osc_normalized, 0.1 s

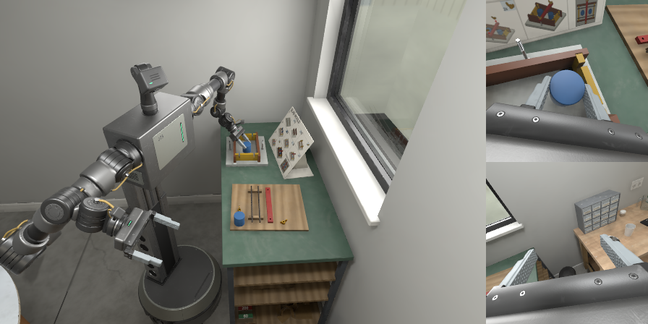R 460 -474 557, 93 21 -31, 21 -98 -1, 110. L 207 628 100, 71 -2 -70, -3 -100 0, 54. Base. Camera 853 -840 1229, -33 71 -62, 91 42 0

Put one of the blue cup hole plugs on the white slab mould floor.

[0.000, 0.000, 0.000, 0.000, 0.000, 0.000, -1.00, -0.005, -0.003, -0.019, 0.000, 0.000, 0.000, 0.19, 0.000, 0.000, 0.000]
